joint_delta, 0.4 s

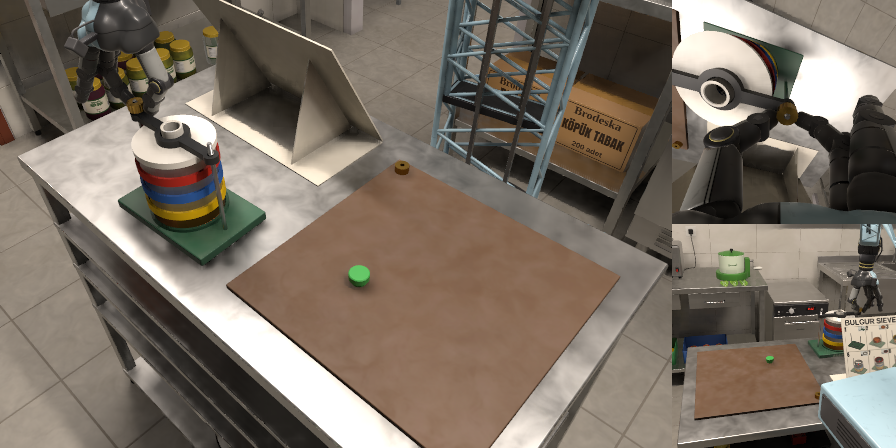R joints 9 56 -26 74 26 57 43, 804 -338 198, -1 0 -100, 11 -99 0, 19, tips 0 -19 176, 30 103 173, 0 24 177, -30 95 176. Torso joints 667. Base. Camera 1326 393 718, -60 -40 -69, -55 84 -1

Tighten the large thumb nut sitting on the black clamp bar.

R501499503499497499493484t500507498i500505496m500493499r500500500 B500500500
